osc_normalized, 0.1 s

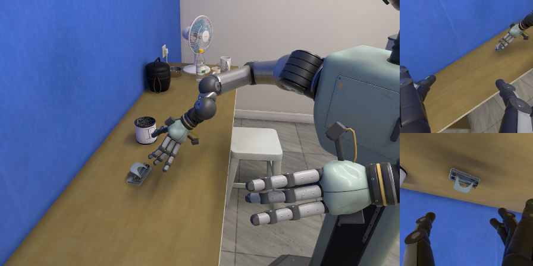R 407 -549 147, 61 -44 -67, 44 88 -18, 123, tips 0 -71 145, 23 104 128, 0 69 147, -23 54 146. L 479 11 392, 46 -79 -40, -86 -28 -43, 116, tips 0 67 145, 23 -103 129, 0 -67 146, -23 -103 129. Camera 795 233 724, -51 -69 -52, -80 60 1

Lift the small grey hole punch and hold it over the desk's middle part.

[0.004, -0.001, -0.049, 0.040, -0.011, -0.106, -0.94, 0.000, 0.000, 0.000, 0.000, 0.000, 0.000, 0.000, 0.000, 0.000, 0.000, 0.000, 0.000, 0.000, 0.000, 0.000, 0.000, 0.000, 0.000, -0.85, 0.000, 0.000, 0.000, 0.000, 0.000, 0.000, 0.000, 0.000, 0.000, 0.000, 0.000, 0.000]
